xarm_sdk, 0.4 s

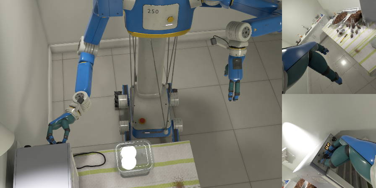R 627 -451 303, 100 7 0, 7 -100 0, 19, tips 18 25 124, 20 59 125, 4 59 125. L 516 230 487, 0 0 -100, -100 0 0, 96, tips 15 12 123, 21 -106 124, 4 -106 125. Base. Camera 1388 -198 1726, -57 6 -82, 7 100 2
right.set_servo_cartesian([627.1, -450.9, 303.2, -51.5, -89.9, -124.3])
right.set_gripper_position(165)
right.move_thumb(18.4, 25.2, 124.2)
right.move_index(20.5, 59.0, 125.3)
right.move_middle(4.3, 58.7, 124.9)
left.set_servo_cartesian([516.3, 229.9, 487.3, 179.9, 0.0, -90.0])
left.set_gripper_position(850)
left.move_thumb(15.2, 11.9, 123.1)
left.move_index(21.2, -105.6, 124.3)
left.move_middle(4.1, -106.2, 125.3)
base.move(0.0, 0.0, 0.0)

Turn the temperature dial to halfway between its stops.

right.set_servo_cartesian([628.9, -449.6, 304.8, 90.0, -68.0, -266.0])
right.set_gripper_position(26)
right.move_thumb(21.0, 46.2, 118.2)
right.move_index(20.5, 44.9, 119.8)
right.move_middle(4.1, 54.4, 123.1)
left.set_servo_cartesian([516.7, 230.1, 487.1, 179.9, 0.0, -90.0])
